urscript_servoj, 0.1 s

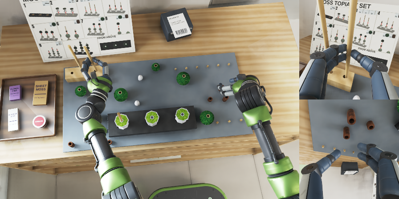R joints -11 1 94 -35 -61 -88, 598 -154 104, 44 24 -87, -47 88 0, 34, tips 0 -26 145, 12 25 147, -12 25 147. L joints 21 14 61 96 -47 -10, 729 368 161, 96 25 -14, 25 -97 0, 5, tips 0 11 145, 12 -11 147, -12 -12 147. Torso joints 716. Camera 230 193 1082, 33 -3 -94, -11 -99 -1
servoj([-0.1938, 0.0246, 1.6411, -0.6132, -1.0594, -1.5305]) # right
rq_move(185) # right
set_thumb([0.000, -0.026, 0.145]) # right
set_index([0.012, 0.025, 0.147]) # right
set_middle([-0.012, 0.025, 0.147]) # right
servoj([0.3662, 0.2392, 1.0597, 1.6778, -0.8157, -0.1793]) # left
rq_move(244) # left
set_thumb([0.000, 0.011, 0.145]) # left
set_index([0.012, -0.011, 0.147]) # left
set_middle([-0.012, -0.012, 0.147]) # left
set_torso([0.716])

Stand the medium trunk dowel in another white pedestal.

servoj([-0.1937, 0.0240, 1.6423, -0.6129, -1.0597, -1.5308]) # right
set_thumb([0.000, -0.027, 0.145]) # right
servoj([0.3541, 0.1230, 1.3617, 1.4825, -0.8538, 0.0998]) # left
rq_move(255) # left
set_thumb([0.000, 0.003, 0.142]) # left
set_index([0.012, -0.006, 0.144]) # left
set_middle([-0.012, -0.005, 0.144]) # left
